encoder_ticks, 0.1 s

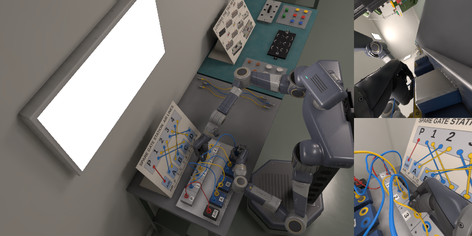R joints 13 79 -88 76 70 -42 64, 549 136 84, -18 55 -81, 96 28 -3, 0, tips 12 38 125, 17 51 125, 7 45 63, -11 43 56, -22 42 51. L joints 82 43 -101 105 -56 65 17, 383 47 76, 59 -79 -19, 79 61 -8, 0, tips 16 -37 106, 19 -55 108, 6 -45 63, -10 -43 56, -22 -42 50. Torso joints 544. Base. Camera 416 885 1633, 16 -53 -83, -98 -14 -11
2198,2949,1046,2915,2839,1571,2775,0,12,38,125,17,51,125,7,45,63,-11,43,56,-22,42,51,2980,2540,901,3237,1413,2787,2236,0,16,-37,106,19,-55,108,6,-45,63,-10,-43,56,-22,-42,50,544,0,0,2048

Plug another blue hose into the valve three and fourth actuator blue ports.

2196,2948,1045,2910,2843,1570,2770,0,16,56,119,19,37,119,7,45,63,-11,43,56,-22,42,51,2980,2536,896,3221,1406,2792,2225,0,19,-49,99,21,-42,100,6,-45,63,-11,-42,56,-22,-42,50,543,0,0,2048
